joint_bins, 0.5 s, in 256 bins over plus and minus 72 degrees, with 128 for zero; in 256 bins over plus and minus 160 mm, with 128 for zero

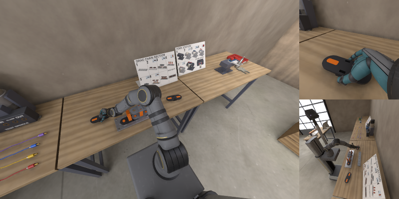R joints 7 54 35 101 -2 -15 19, 543 286 11, 0 64 -77, 100 0 0, 39, tips 13 3 104, 13 75 105, 5 36 62. Torso joints 536. Base. Head -26 49. Camera 10 125 686, 60 -29 -75, -44 -90 0

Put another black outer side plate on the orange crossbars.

129 124 129 130 129 130 129 59 128 139 126 129 116 126 128 128 124 128 128 128 128 128 128
